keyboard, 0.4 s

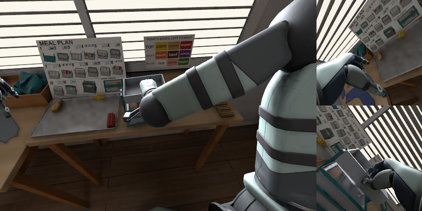R -47 339 381, -8 87 48, -22 -49 84, 0, tips 13 34 104, 20 46 105, 4 44 106, -9 36 47. L -442 283 281, 0 100 -1, 43 -1 -90, 54, tips 12 6 104, 13 -83 106, 5 -36 62, -8 -34 55. Base. Head -20 46. Camera 514, 0 72 70, 100 0 0

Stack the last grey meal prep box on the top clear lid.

R> f17 i5 l1 L> x1
